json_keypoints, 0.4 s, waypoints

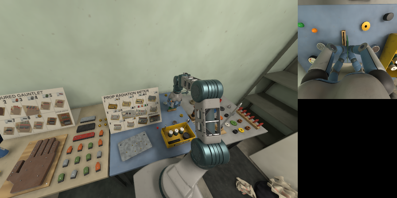R 552 -220 85, 1 0 -100, -70 71 0, 5, tips 0 -11 157, 12 0 157, 0 12 156, -11 0 156. Base. Camera 21 142 724, 71 -19 -68, -25 -97 0
{"arm": {"points": [550.8, -220.6, 204.6, 560.2, -229.1, 84.6, 543.1, -211.6, 84.5], "thumb": [0.0, -11.1, 157.0], "index": [12.3, 0.0, 156.8], "middle": [0.0, 12.4, 156.5], "ring": [-11.4, 0.0, 156.1]}, "base": [0.0, 0.0, 0.000]}

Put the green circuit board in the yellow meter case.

{"arm": {"points": [408.4, -178.2, 247.4, 415.4, -182.9, 127.3, 401.3, -168.8, 127.6], "thumb": [0.0, 0.3, 150.7], "index": [-4.8, 0.0, 146.8], "middle": [0.0, -3.6, 147.0], "ring": [2.6, 0.0, 148.0]}, "base": [0.0, 0.1, 0.000]}
